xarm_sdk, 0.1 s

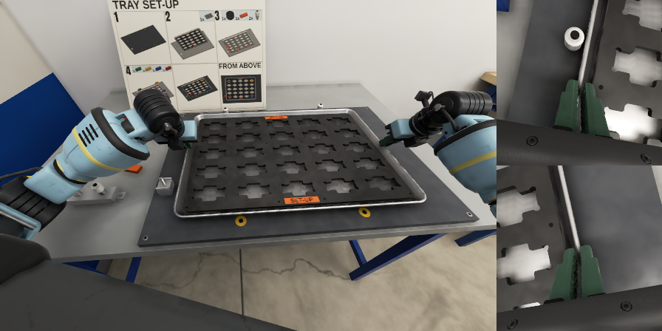R 744 -320 41, 46 14 -88, 27 -96 -1, 6. L 592 311 41, 48 13 -87, 28 -96 1, 6. Base. Camera 191 17 433, 66 15 -73, 22 -98 0
right.set_servo_cartesian([743.8, -320.1, 40.6, -179.4, -28.9, 15.2])
right.set_gripper_position(50)
left.set_servo_cartesian([592.4, 310.8, 40.6, 179.1, -29.9, 16.9])
left.set_gripper_position(49)
base.move(0.0, 0.0, 0.0)

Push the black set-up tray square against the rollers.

right.set_servo_cartesian([752.0, -315.1, 38.6, -179.5, -29.0, 15.2])
right.set_gripper_position(44)
left.set_servo_cartesian([600.0, 320.1, 40.6, 179.8, -30.1, 16.9])
left.set_gripper_position(34)
base.move(0.0, -0.1, 0.0)
